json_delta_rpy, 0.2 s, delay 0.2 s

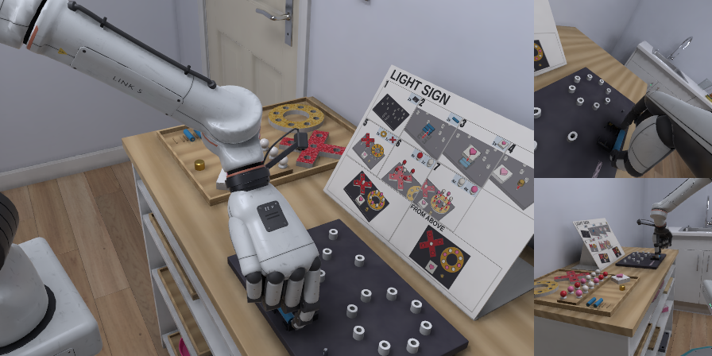R 414 -320 49, 0 0 -100, -16 -99 0, 30, tips 21 31 177, 21 102 178, 9 63 91, -14 60 81, -31 58 74. Base. Camera 51 -742 639, 51 67 -54, 79 -61 0

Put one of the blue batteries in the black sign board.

{"arm": {"position": {"x": -0.3, "y": 0.4, "z": 6.4}, "grip": 0.23, "middle": {"middle_x": 0.0, "middle_y": -0.2, "middle_z": 6.4}, "ring": {"ring_x": 0.4, "ring_y": -0.6, "ring_z": 1.9}, "little": {"little_x": -0.8, "little_y": -0.7, "little_z": 1.2}}}
